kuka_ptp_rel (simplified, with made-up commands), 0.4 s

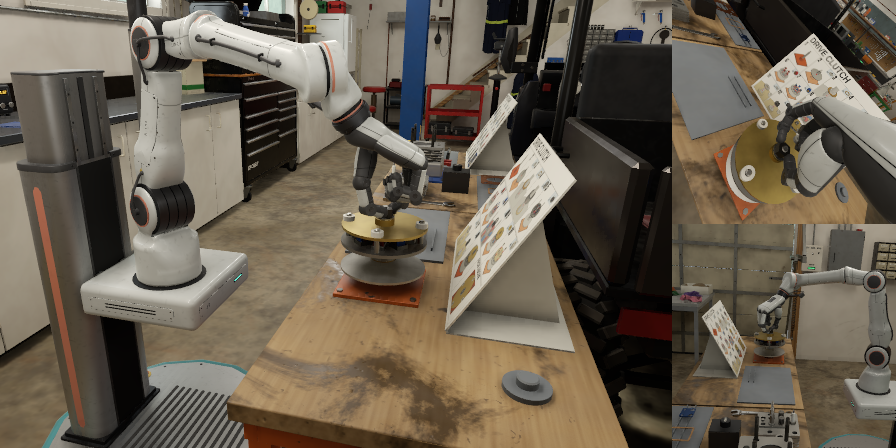R joints 24 4 97 15 72 -88, 597 -100 132, 0 1 -100, 85 53 0, 1, tips 10 51 154, 38 84 158, 9 62 100, -14 58 89, -30 58 80. Torso joints 317. Base. Camera 717 -954 419, -23 91 -33, 97 25 1

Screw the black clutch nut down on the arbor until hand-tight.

GRIP(0.0)
SET_thumb({thumb_x 8.4, thumb_y -2.5, thumb_z -0.8})
SET_index({index_x -6.2, index_y 2.8, index_z -0.2})
